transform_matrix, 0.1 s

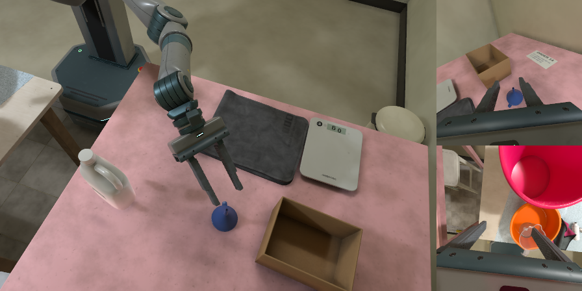R 672 74 235, 0 0 -100, 0 -100 0, 128. L 713 919 139, 48 67 -57, 81 -59 0, 55. Camera 964 944 795, -48 -11 -87, -32 95 6
right matrix: 1.000 0.000 0.004 0.672 0.000 -1.000 -0.003 0.074 0.004 0.003 -1.000 0.235; gripper: 0.128
left matrix: 0.335 0.810 0.481 0.713 0.458 -0.586 0.668 0.919 0.823 -0.003 -0.568 0.139; gripper: 0.055

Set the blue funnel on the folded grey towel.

right matrix: 1.000 -0.001 0.002 0.673 -0.001 -1.000 -0.002 0.074 0.002 0.002 -1.000 0.235
left matrix: 0.339 0.812 0.475 0.728 0.460 -0.583 0.670 0.920 0.821 -0.009 -0.571 0.120
